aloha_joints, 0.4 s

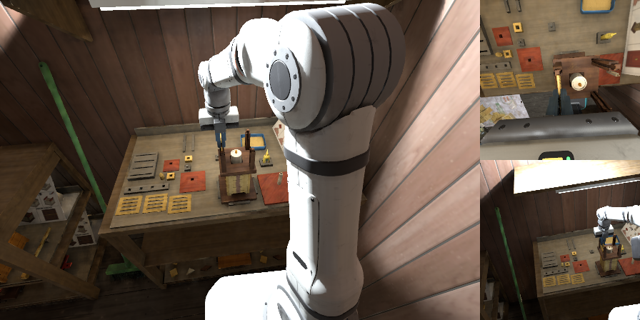R joints -19 15 104 0 61 17, 516 154 268, 0 0 -100, 3 -100 0, 3. Torso joints 530. Head -6 46. Camera 4 142 722, 69 -7 -72, -10 -100 0
[-0.326, 0.258, 1.817, 0.000, 1.067, 0.292, 0.03, 0.530, -0.097, 0.809]

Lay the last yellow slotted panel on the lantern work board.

[-0.326, 0.247, 1.798, 0.000, 1.097, 0.292, 0.04, 0.530, -0.097, 0.808]
